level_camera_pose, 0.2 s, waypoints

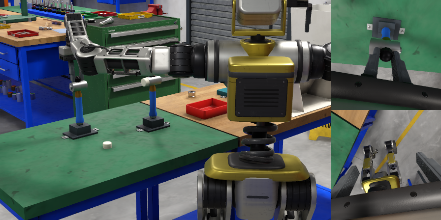R 413 276 1794, 0 100 0, 100 0 -8, 110. L -332 467 1910, 0 100 0, -84 0 -54, 23. Base. Camera 689, 0 30 95, 100 1 0
R603569698500600500600500492110 L417617728500600500416500446023 B500500500

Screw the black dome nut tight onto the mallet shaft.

R603569699 L417617728500600499416500445000
